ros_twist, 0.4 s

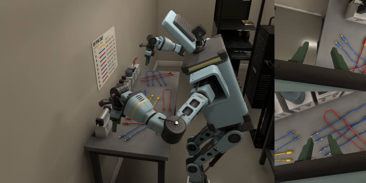R 509 -440 194, 19 -2 -98, -6 -100 0, 39. L 503 440 189, 16 0 -99, -1 -100 0, 60. Base. Camera 148 1340 916, 22 -85 -48, -97 -23 -4

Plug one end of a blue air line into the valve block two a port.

right_twist: {linear: {x: 0.017, y: 0.115, z: -0.068}, angular: {x: -0.06, y: -0.17, z: -0.93}}
right_gripper: {position: 0.028}
left_twist: {linear: {x: 0.000, y: 0.000, z: 0.000}, angular: {x: 0.00, y: 0.00, z: 0.00}}
left_gripper: {position: 0.060}
cmd_vel: {linear: {x: 0.000, y: 0.000}, angular: {z: 0.000}}
